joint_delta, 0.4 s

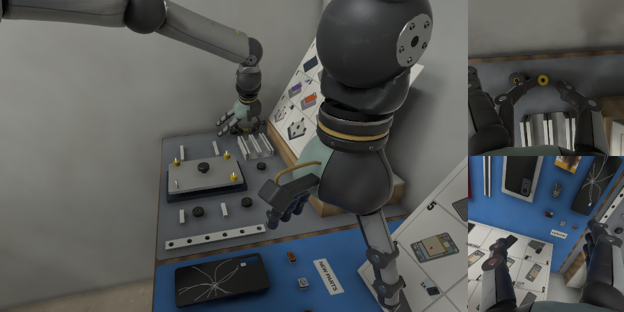R joints 119 47 -124 133 -68 7 82, 398 -220 193, 0 0 -100, 0 100 0, 126, tips 0 -75 145, 23 74 147, 0 74 147, -23 74 147. L joints 82 19 -123 39 -58 -3 -92, 720 377 19, 21 34 -92, 85 -52 0, 28, tips 0 24 145, 23 -103 129, 0 -22 147, -23 -100 132. Torso joints 761. Base. Camera 188 -349 464, 46 71 -53, 82 -57 -5

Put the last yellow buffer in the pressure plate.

Rt500500500i500500500m500500500r500500500 L496497496481505510489498t500499500i500500501m500502500r500497496 B500500500
